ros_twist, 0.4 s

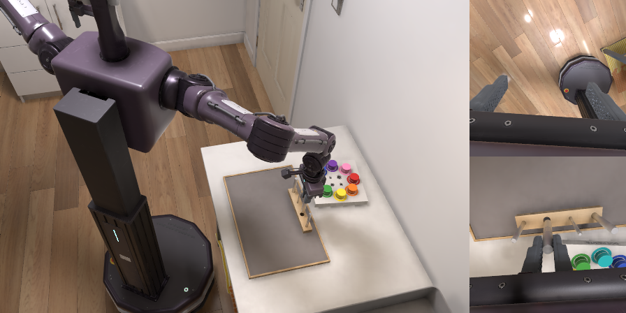R 144 -582 131, 0 0 -100, 83 56 0, 14. L 436 421 343, 0 0 -100, 0 -100 0, 110. Base. Camera -688 -643 1302, 59 23 -77, 38 -92 2

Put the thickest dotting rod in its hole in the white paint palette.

right_twist: {linear: {x: 0.167, y: -0.066, z: 0.048}, angular: {x: 0.00, y: 0.00, z: 0.00}}
right_gripper: {position: 0.007}
left_twist: {linear: {x: 0.001, y: 0.001, z: -0.001}, angular: {x: 0.00, y: 0.00, z: 0.00}}
left_gripper: {position: 0.110}
cmd_vel: {linear: {x: 0.000, y: 0.000}, angular: {z: 0.000}}
